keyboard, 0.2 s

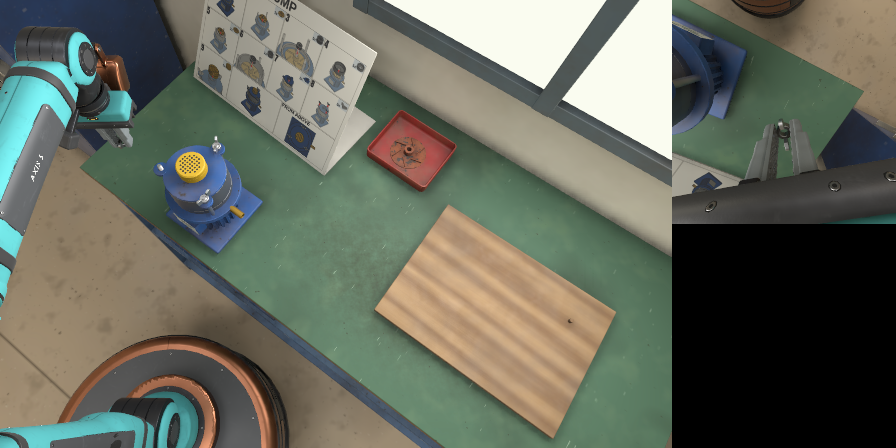R -393 762 470, 0 100 1, -100 0 -4, 15. Camera 922, 2 93 37, 100 -2 0

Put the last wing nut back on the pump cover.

> d33 r22 s25 q3 x15
